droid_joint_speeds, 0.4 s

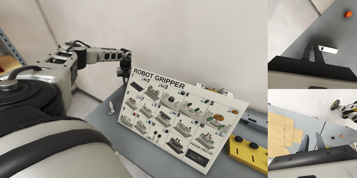R joints 111 85 -102 92 -88 99 -35, 381 -500 232, 0 0 -100, -67 74 0, 24. L joints 76 63 -95 59 -87 72 -135, 470 517 47, 0 0 -100, 75 -66 0, 15. Torso joints 478. Base. Head 46 41. Camera 99 61 509, 52 54 -66, 72 -70 0

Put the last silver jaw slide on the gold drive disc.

[0.00, 0.00, 0.00, 0.00, 0.00, 0.00, 0.00, 0.78, 0.28, 0.54, 0.12, 0.32, -0.07, 0.38, -0.22, 1.00, 0.000, 0.000, 0.000, 0.000, 0.00, 0.00]
